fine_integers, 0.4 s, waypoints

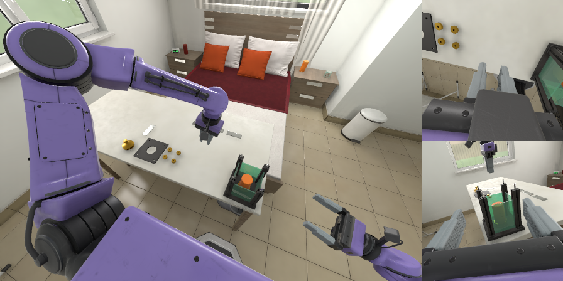R 356 -227 189, 28 96 4, 96 -28 0, 94. L 470 205 219, 0 18 -98, -1 -98 -18, 23. Base. Camera 120 30 688, 58 25 -77, 40 -92 0
35607,-22728,18870,-13810,-10405,-14338,9400,46952,20497,21884,-29622,134,31,2252,0,0,0

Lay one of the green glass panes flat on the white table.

35612,-22756,18867,-13810,-10401,-14339,9400,42841,6444,20956,-31217,271,74,2252,17,-18,4
